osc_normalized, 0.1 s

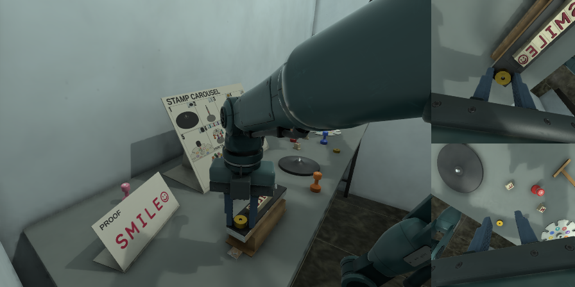R 341 -371 200, 0 0 -100, 56 -83 0, 40. L 460 196 75, 0 0 -100, -98 -19 0, 33. Base. Camera 373 534 374, 35 -86 -37, -93 -37 -2

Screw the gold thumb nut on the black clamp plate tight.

[0.000, 0.000, 0.000, 0.000, 0.000, 0.000, 0.27, 0.000, 0.002, -0.005, 0.003, 0.000, 0.011, 0.80, 0.000, 0.000, 0.000]
